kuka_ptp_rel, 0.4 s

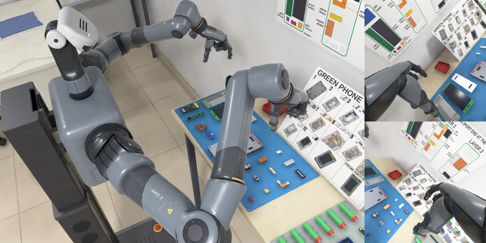R joints 36 82 -6 123 83 -84 32, 534 -284 348, 0 0 -100, 97 25 0, 44, tips 17 3 124, 27 82 117, 6 44 75, -13 40 67. L joints 45 64 -26 121 62 -84 40, 583 195 273, 0 0 -100, -97 25 0, 55, tips 17 3 125, 28 -93 125, 6 -44 75, -13 -40 67. Torso joints 681. Base. Camera 71 -787 981, 23 69 -69, 91 -41 -11

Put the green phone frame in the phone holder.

R: PTP_REL {A1 -12.94, A2 -5.25, A3 3.63, A4 -1.10, A5 4.69, A6 7.94, A7 -25.99}
R: GRIP(23.9)
R: SET_thumb({thumb_x 0.3, thumb_y 13.4, thumb_z -15.4})
R: SET_index({index_x -0.8, index_y -11.0, index_z -2.3})
L: PTP_REL {A1 -8.78, A2 -0.23, A3 1.33, A4 -7.21, A5 9.75, A6 12.87, A7 -29.99}
L: GRIP(49.8)
L: SET_thumb({thumb_x 0.1, thumb_y -5.8, thumb_z 1.4})
L: SET_index({index_x -0.5, index_y 6.0, index_z 0.6})
L: SET_middle({middle_x 0.0, middle_y 0.0, middle_z -0.9})
L: SET_ring({ring_x -0.1, ring_y -0.8, ring_z -1.6})
